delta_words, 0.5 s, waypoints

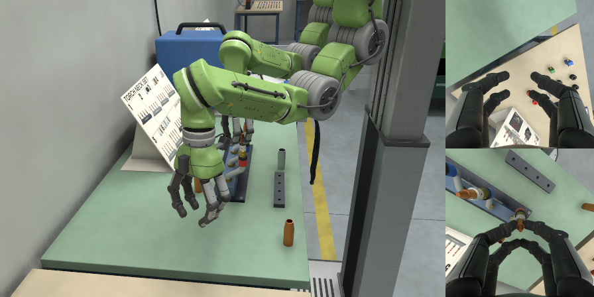R 27 467 974, 0 100 0, 43 0 -90, 5, tips 18 -9 146, 18 12 146, -18 5 145, -18 -5 145. L -59 452 617, -5 100 -6, 79 0 -61, 34, tips 18 25 147, 18 -25 146, -18 -25 146, -18 25 146. Base. Camera 652, -1 45 89, 100 3 0

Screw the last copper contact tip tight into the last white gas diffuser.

R left 1 up 1 away 8 cw 29 close 5t500518490i500477488m500479488r500520488 L right 0t500500500i500500500m500501500r500499500 B500500500
